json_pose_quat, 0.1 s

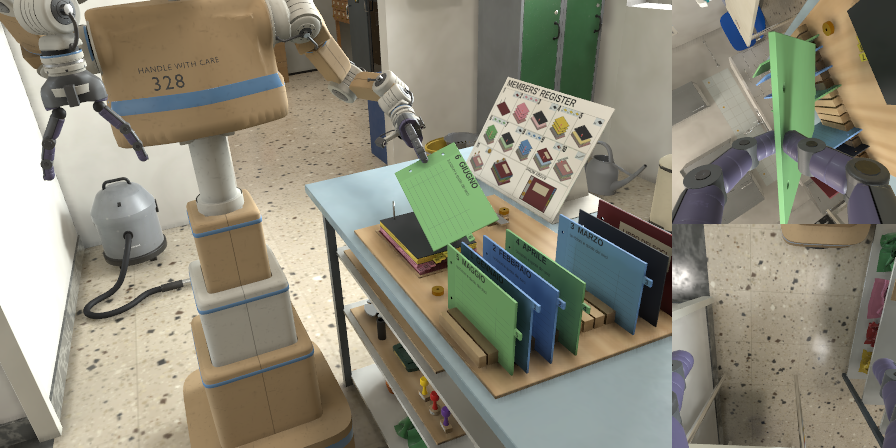R 470 -216 394, 0 0 -100, 0 100 0, 126, tips 0 -74 146, 0 74 147. L 372 434 220, 93 -15 -34, -25 44 -86, 0, tips 0 5 145, 0 -8 146. Base. Camera 1416 -103 679, -85 26 -46, 34 94 -10
{"right": {"position": [0.470, -0.216, 0.394], "rotation": [0.001, 0.000, -1.000, 0.001], "gripper": 0.126, "thumb": [0.000, -0.074, 0.146], "index": [0.000, 0.074, 0.147]}, "left": {"position": [0.372, 0.434, 0.220], "rotation": [0.452, -0.397, 0.717, -0.353], "gripper": 0.000, "thumb": [0.000, 0.005, 0.145], "index": [0.000, -0.008, 0.146]}, "base": [0.000, 0.000, 0.000]}

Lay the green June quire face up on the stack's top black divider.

{"left": {"position": [0.355, 0.425, 0.202], "rotation": [0.470, -0.429, 0.660, -0.399], "thumb": [0.000, -0.021, 0.128], "index": [0.000, 0.034, 0.114]}}
